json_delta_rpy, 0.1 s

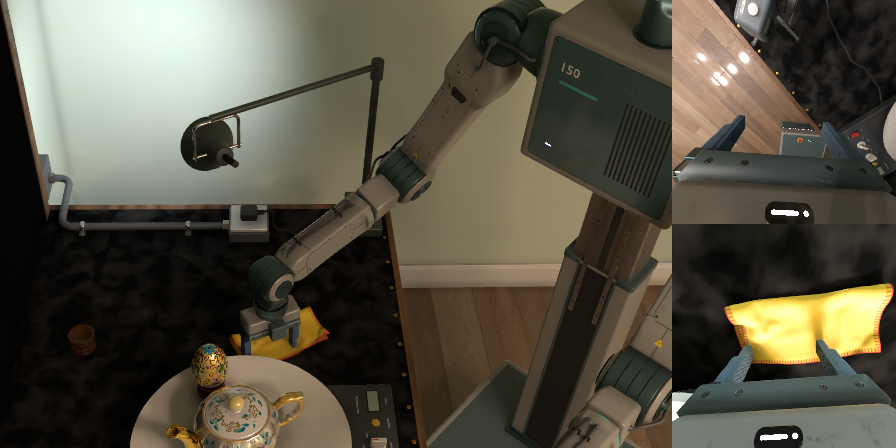R 478 -422 14, 0 0 -100, -93 37 0, 90. L 723 240 237, 0 0 -100, 0 -100 0, 110. Camera 1374 432 1543, -57 -45 -69, -66 75 6

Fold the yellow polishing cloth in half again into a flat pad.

{"right": {"position": {"x": 0.9, "y": -0.5, "z": 0.0}}}
